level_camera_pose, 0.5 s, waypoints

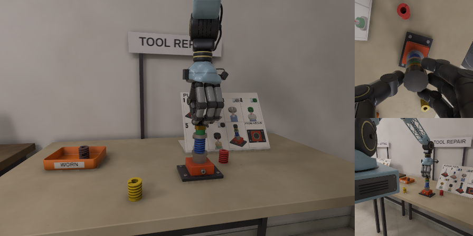R 77 106 599, 0 100 0, 40 0 -92, 38, tips 0 -28 176, 30 20 176, 0 33 179, -30 18 176. Camera 1124, 0 18 98, 100 -1 0
R519526400500600500540500408038t500500500i500500500m500500500r500500500

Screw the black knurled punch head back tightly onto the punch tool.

R519526399500600500514500401024t500511497i500501500m500489497
